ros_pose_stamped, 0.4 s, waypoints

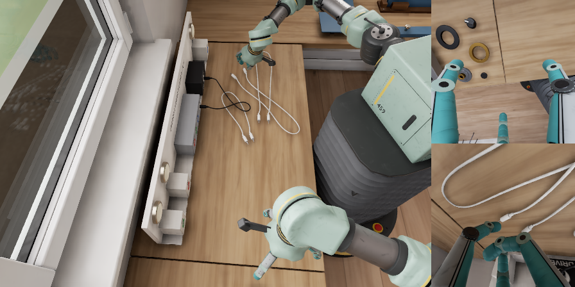R 344 -548 763, 3 -39 -92, 96 26 -8, 23, tips 0 -13 147, -19 -11 106, -21 12 146. L 561 242 991, 0 0 -100, 0 -100 0, 142, tips 0 82 147, 71 -41 147, -71 -41 147. Base. Camera 716 337 1690, -11 -50 -86, -96 29 -4
right_pose: {position: {x: 0.3436, y: -0.5483, z: 0.7634}, orientation: {x: 0.587, y: 0.784, z: -0.151, w: 0.132}}
right_gripper: {position: 0.0234}
right_thumb: {thumb_x: 0.0000, thumb_y: -0.0126, thumb_z: 0.1470}
right_index: {index_x: -0.0191, index_y: -0.0110, index_z: 0.1060}
right_middle: {middle_x: -0.0214, middle_y: 0.0119, middle_z: 0.1463}
left_pose: {position: {x: 0.5610, y: 0.2417, z: 0.9911}, orientation: {x: -1.000, y: 0.000, z: 0.001, w: 0.001}}
left_gripper: {position: 0.1421}
left_thumb: {thumb_x: 0.0000, thumb_y: 0.0820, thumb_z: 0.1466}
left_index: {index_x: 0.0711, index_y: -0.0410, index_z: 0.1465}
left_middle: {middle_x: -0.0711, middle_y: -0.0411, middle_z: 0.1465}
base: {forward: 0.0000, left: 0.0000, turn_left: 0.000}

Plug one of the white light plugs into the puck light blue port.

right_pose: {position: {x: 0.3438, y: -0.5479, z: 0.7548}, orientation: {x: 0.586, y: 0.785, z: -0.151, w: 0.134}}
right_gripper: {position: 0.0223}
right_thumb: {thumb_x: 0.0000, thumb_y: -0.0125, thumb_z: 0.1470}
right_index: {index_x: -0.0181, index_y: -0.0109, index_z: 0.0964}
right_middle: {middle_x: -0.0215, middle_y: 0.0119, middle_z: 0.1463}
left_pose: {position: {x: 0.5610, y: 0.2425, z: 0.9910}, orientation: {x: -1.000, y: 0.000, z: 0.000, w: 0.000}}
base: {forward: 0.0000, left: 0.0000, turn_left: 0.001}
